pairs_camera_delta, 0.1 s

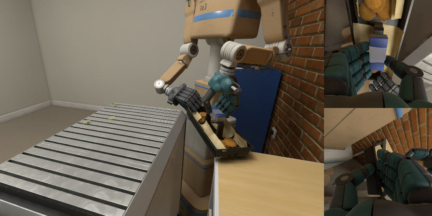R 200 -15 1008, 80 46 -39, -3 -62 -78, 4, tips 0 -23 178, 43 7 185, 14 7 185, -14 7 185, -43 7 185. L 253 5 815, -10 84 53, -97 4 -25, 34, tips 0 29 179, 43 -31 183, 14 -30 183, -14 -31 183, -43 -30 183. Camera 326, 2 -94 -34

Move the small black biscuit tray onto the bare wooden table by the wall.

R: position x=+1 y=+3 z=-4 rotation rx=-3.0 ry=+1.6 rz=+0.3 grip=-4 thumb thumb_x=+0 thumb_y=+22 thumb_z=-8 index index_x=+0 index_y=-12 index_z=-6 middle middle_x=+0 middle_y=-12 middle_z=-6 ring ring_x=+0 ring_y=-12 ring_z=-6 little little_x=+0 little_y=-12 little_z=-6 | L: position x=+1 y=+7 z=+5 rotation rx=+0.7 ry=-0.9 rz=-0.8 grip=-15 thumb thumb_x=+0 thumb_y=-19 thumb_z=-6 index index_x=+0 index_y=+10 index_z=-2 middle middle_x=+0 middle_y=+11 middle_z=-3 ring ring_x=+0 ring_y=+11 ring_z=-3 little little_x=+0 little_y=+9 little_z=-3
